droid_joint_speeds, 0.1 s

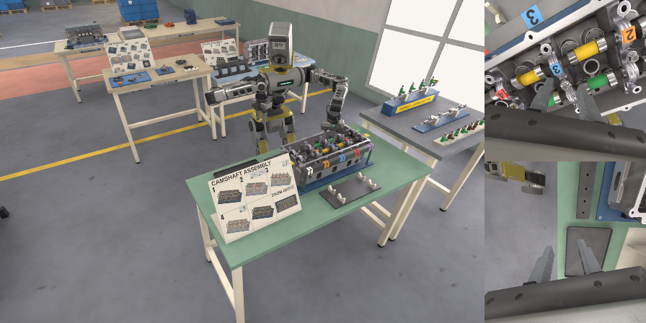R joints 101 69 -76 125 -72 107 129, 327 -267 264, 0 0 -100, 94 35 0, 40. L joints 97 5 -95 51 -81 91 -168, 562 39 189, 0 0 -100, -55 -84 0, 40. Torso joints 411. Base. Camera 1554 -848 1042, -73 27 -62, 37 93 -3

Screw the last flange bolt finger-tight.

[0.00, 0.01, 0.00, 0.00, 0.00, 0.00, 0.00, 0.64, 0.06, 0.00, 0.02, -0.02, 0.03, 0.06, -0.01, 0.64, 0.001, 0.000, 0.000, 0.00]
